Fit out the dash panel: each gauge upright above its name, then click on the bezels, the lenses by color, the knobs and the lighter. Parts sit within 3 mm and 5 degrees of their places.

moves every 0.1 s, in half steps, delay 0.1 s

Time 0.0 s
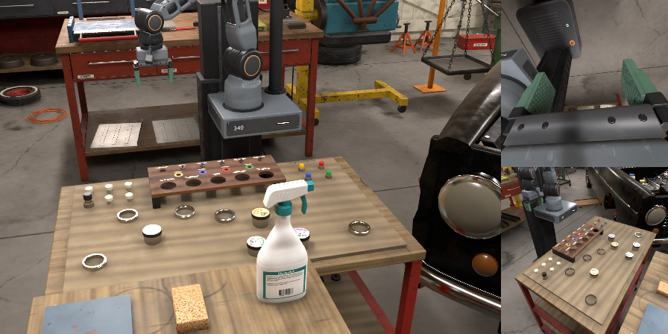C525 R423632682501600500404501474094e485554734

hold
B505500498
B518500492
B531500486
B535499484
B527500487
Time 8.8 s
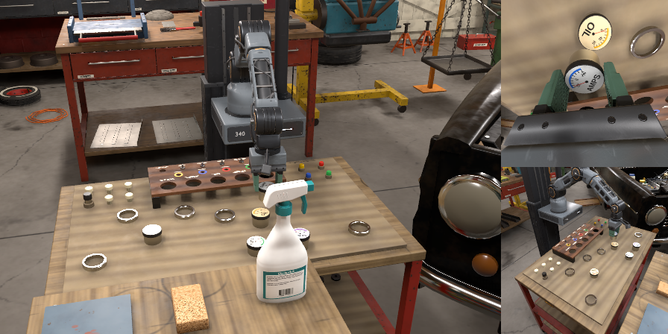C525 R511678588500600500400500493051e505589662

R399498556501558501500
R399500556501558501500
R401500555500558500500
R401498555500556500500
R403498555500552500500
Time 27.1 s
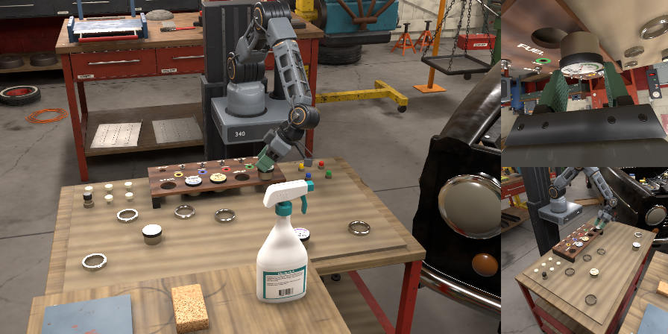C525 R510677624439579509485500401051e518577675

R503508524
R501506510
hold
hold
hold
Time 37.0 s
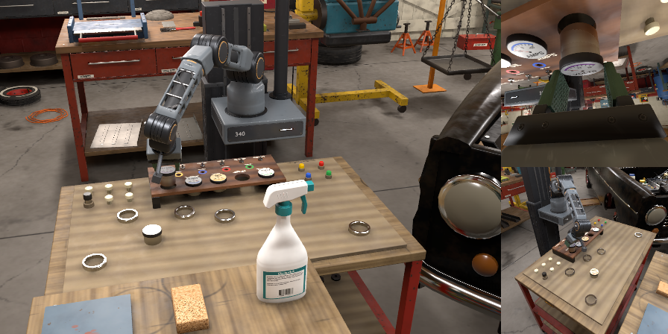C525 R440676617495583556400500492051e471599662

R502506496
R500510497
R500512500
R500510500
R501510499
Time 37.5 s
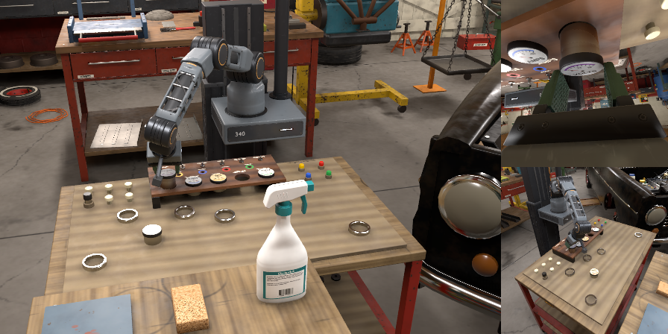C525 R440678617495583556400500492051e471601661

R500510497
R500510500
R500508500
R500510500
R500510500
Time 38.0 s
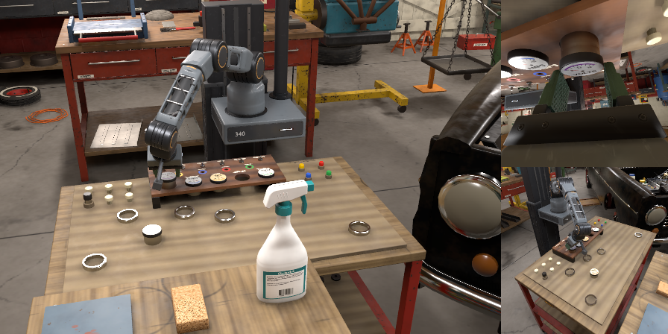C525 R440681616495583556400500492051e470602660

R500510500
R500508500
R500508500
R500510500
R500510500
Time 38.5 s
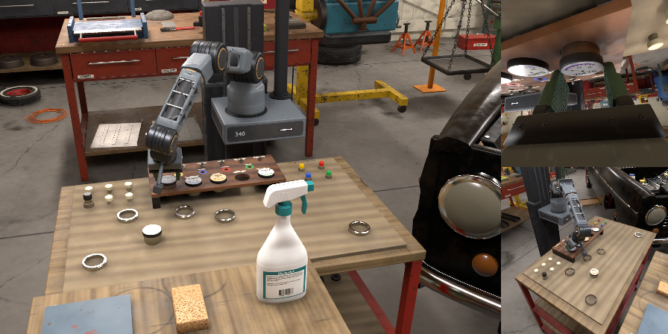C525 R440684617495583556400500492051e470604660

R499510499
R500510500
R500510500
R500508500
R500504500
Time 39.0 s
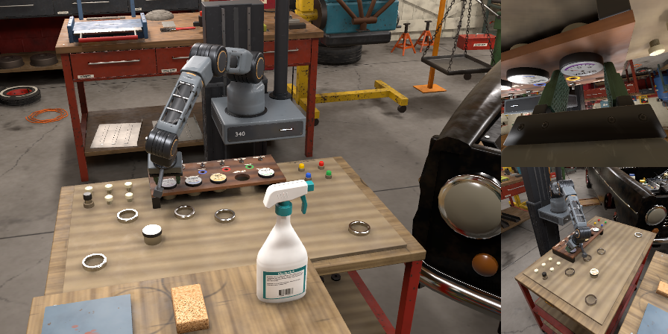C525 R440687616495583556400500492051e470606659

hold
hold
R500502500500500500514
R500502500500500500508
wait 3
R500496500
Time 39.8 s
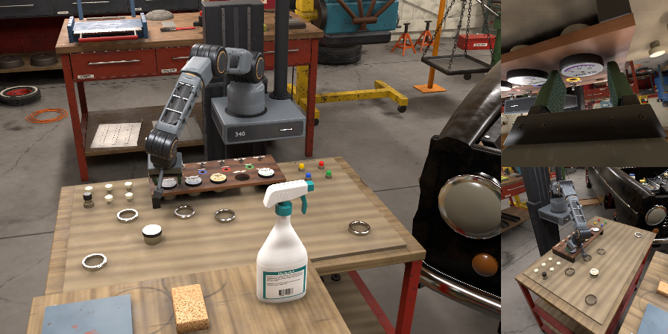C525 R440687616496583556400501492059e470606659

R500482500
R500470500500504500509
R502474487500524500500
R504484472500546500500
R504494463500568500500
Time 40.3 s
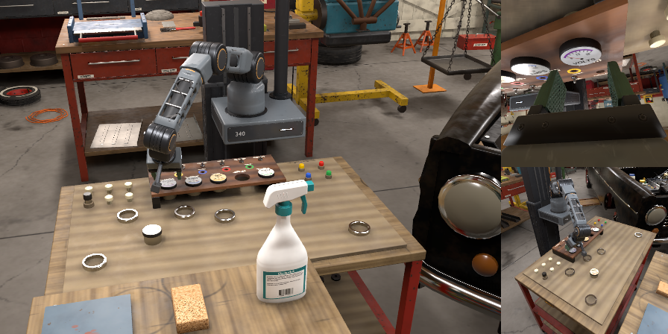C525 R440682615500583556400500499064e469606659

R505496462499584501500
R507498461497590500500
R506500459499592499500
R504502458499592499500
R504500458497592500500
